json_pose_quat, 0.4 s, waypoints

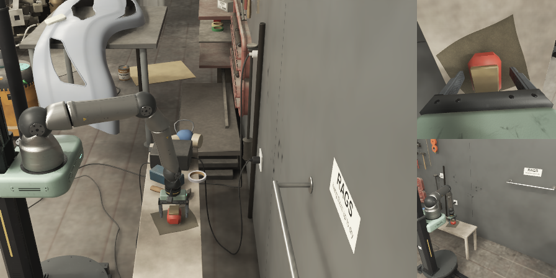R 487 205 29, 0 1 -100, -100 0 0, 101. Base. Camera 647 -1510 1376, 0 87 -49, 100 0 0
{"arm": {"position": [0.487, 0.205, 0.029], "rotation": [0.001, -0.708, 0.706, 0.002], "gripper": 0.101}, "base": [0.000, 0.000, 0.000]}

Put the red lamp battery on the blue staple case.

{"arm": {"gripper": 0.065}}
